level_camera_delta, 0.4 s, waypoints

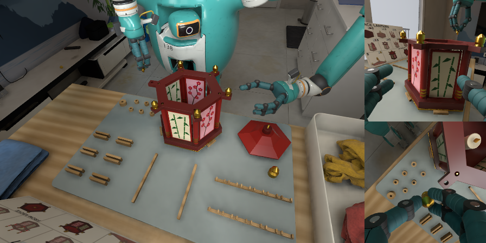R -154 310 541, 1 100 -2, 51 -2 -86, 6, tips 0 -12 145, 12 12 146, -12 11 146. L 194 405 456, -98 0 -19, -19 0 98, 89, tips 0 54 145, 12 -53 146, -12 -53 147. Base. Camera 1340, -5 74 67, 100 7 0

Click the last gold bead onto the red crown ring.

R528511472499500499494t500514494i500489495m500488495 L500500500500500500501t500500500i500499500m500499500 B500500500
